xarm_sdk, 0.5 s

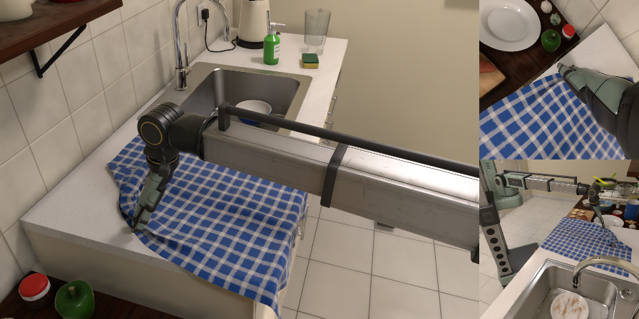R 535 -615 958, -44 25 -87, 75 -43 -50, 30, tips 56 104 74, 27 143 96, 4 153 102, -18 145 97. Camera 680 -19 1564, -36 -72 -60, -89 45 0
arm.set_servo_cartesian([535.4, -615.2, 958.4, -149.9, 0.1, 60.3])
arm.set_gripper_position(262)
arm.move_thumb(56.0, 103.5, 74.2)
arm.move_index(26.9, 143.1, 96.4)
arm.move_middle(4.5, 153.2, 102.0)
arm.move_ring(-17.8, 145.0, 97.3)

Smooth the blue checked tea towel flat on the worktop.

arm.set_servo_cartesian([530.7, -616.0, 953.4, -149.9, 0.1, 60.4])
arm.set_gripper_position(264)
arm.move_thumb(56.0, 103.5, 74.3)
arm.move_middle(4.4, 152.9, 102.0)
arm.move_ring(-18.0, 144.8, 97.5)
